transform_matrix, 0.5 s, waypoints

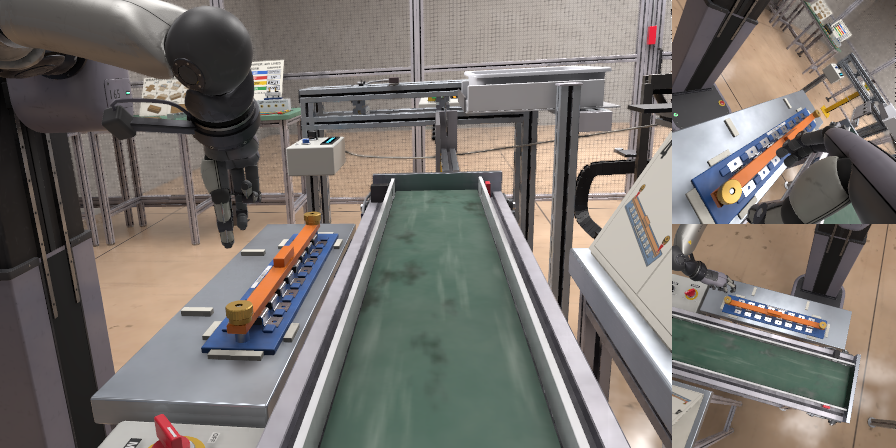R 447 -398 979, 0 0 -100, -20 98 0, 53, tips 12 6 105, 20 72 106, 5 72 106, -8 34 55. Base. Camera 656 -964 1138, -16 95 -26, 99 15 -5
matrix: -0.979 -0.203 0.003 0.447 -0.203 0.979 -0.002 -0.398 -0.003 -0.003 -1.000 0.979; gripper: 0.053; thumb: 0.012 0.006 0.105; index: 0.020 0.072 0.106; middle: 0.005 0.072 0.106; ring: -0.008 0.034 0.055
base: 0.000 0.000 0.000

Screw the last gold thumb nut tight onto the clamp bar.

matrix: -0.976 -0.217 0.003 0.447 -0.217 0.976 0.005 -0.398 -0.004 0.004 -1.000 0.992; gripper: 0.054; thumb: 0.012 0.005 0.104; ring: -0.008 0.034 0.054
